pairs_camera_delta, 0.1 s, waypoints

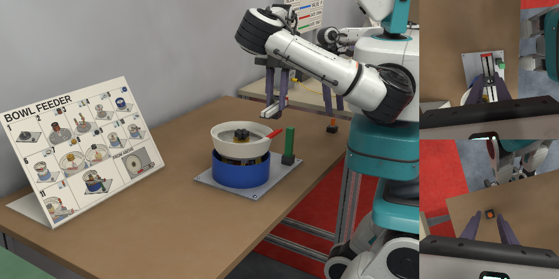R 451 -112 1675, 14 98 17, -85 21 -49, 45. L 197 -104 1382, 0 92 39, 86 20 -47, 28. Base. Camera 640, 0 -92 -39

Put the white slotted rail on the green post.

R: position x=+0 y=+0 z=-1 rotation rx=+0.2 ry=-0.7 rz=-0.2 | L: position x=+7 y=+3 z=+4 rotation rx=+0.1 ry=+3.0 rz=+1.0 grip=-28 | base forward=+0 left=+0 turn_left=+0.0
